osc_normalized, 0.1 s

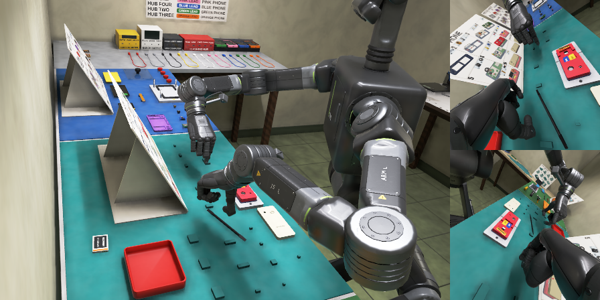R 426 -2 60, -7 11 -99, -49 86 13, 0, tips 21 44 80, 18 48 125, 6 44 75, -10 40 66, -23 38 60. L 355 231 63, 0 -1 -100, -76 65 0, 25, tips 17 -19 107, 16 -74 107, 7 -43 74, -10 -40 66, -21 -39 59. Base. Camera 306 993 634, 6 -88 -47, -99 -13 12

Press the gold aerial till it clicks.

[-0.052, 0.009, -0.004, 0.067, 0.044, 0.001, 1.00, 0.000, 0.000, 0.000, 0.000, 0.000, 0.000, 0.000, 0.000, 0.000, 0.000, 0.000, 0.000, 0.000, 0.000, 0.000, 0.000, 0.000, 0.000, 0.000, 0.000, 0.000, 0.49, 0.000, 0.000, 0.000, 0.000, 0.000, 0.000, 0.000, 0.000, 0.000, 0.000, 0.000, 0.000, 0.000, 0.000, 0.000, 0.000, 0.000, 0.000]
